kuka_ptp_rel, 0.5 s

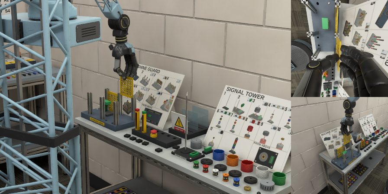R joints -31 68 -26 85 40 28 8, 815 163 256, 14 -6 -99, 92 -36 15, 0, tips 0 -12 175, 30 9 178, 0 9 177, -30 9 178. Torso joints 851. Camera -1179 -1018 802, 85 45 -28, 47 -88 0

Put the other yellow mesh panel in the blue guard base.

PTP_REL {A1 0.91, A2 2.66, A3 1.23, A4 -1.58, A5 0.36, A6 -1.51, A7 -0.10}
